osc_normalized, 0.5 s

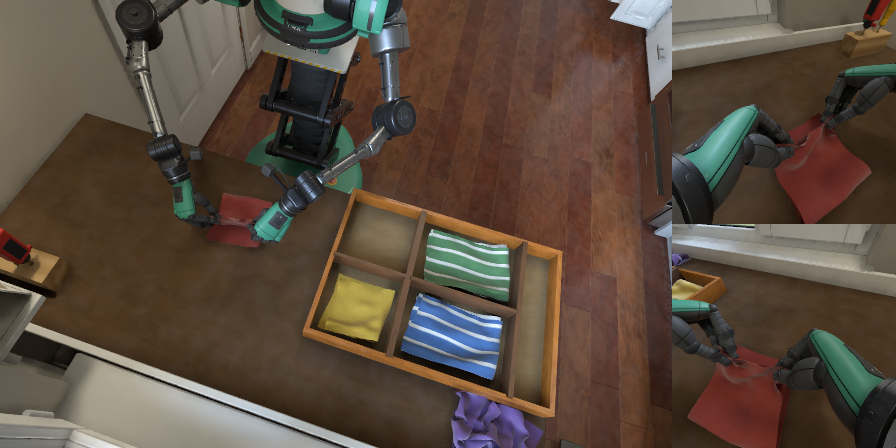R 656 -41 785, -17 56 -81, 99 12 -12, 0, tips 17 40 125, 20 53 126, 4 46 125, -13 47 122, -27 49 109. L 641 61 786, -17 -57 -81, -99 12 12, 0, tips 15 -39 125, 22 -51 126, 4 -49 126, -13 -47 122, -28 -49 109. Base. Camera 1083 360 1764, -47 -8 -88, -30 95 7

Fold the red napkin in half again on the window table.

[0.040, 0.004, -0.059, -0.006, 0.071, 0.001, 0.99, 0.000, 0.000, 0.000, 0.000, 0.000, 0.000, 0.000, 0.000, 0.000, 0.000, 0.000, 0.000, 0.000, 0.000, 0.000, 0.039, 0.003, -0.061, 0.000, 0.073, -0.005, 1.00, 0.000, 0.000, 0.000, 0.000, 0.000, 0.000, 0.000, 0.000, 0.000, 0.000, 0.000, 0.000, 0.000, 0.000, 0.000, 0.000, 0.000, 0.000]
